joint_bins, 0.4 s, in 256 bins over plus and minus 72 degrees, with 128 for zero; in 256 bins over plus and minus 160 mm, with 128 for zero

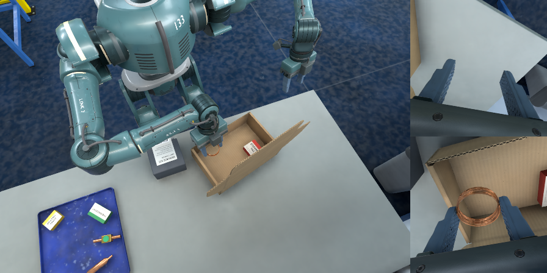R joints 87 15 -92 107 74 -88 87, 404 13 130, 20 2 -98, -9 100 0, 53. L joints 88 94 -84 130 85 -85 42, 346 384 179, 20 2 -98, -9 100 1, 60. Torso joints 388. Base. Camera 656 -146 876, -37 19 -91, 48 87 -1

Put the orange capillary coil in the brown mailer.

127 93 128 100 128 126 135 106 128 128 128 128 128 127 128 140 127 128 128 128
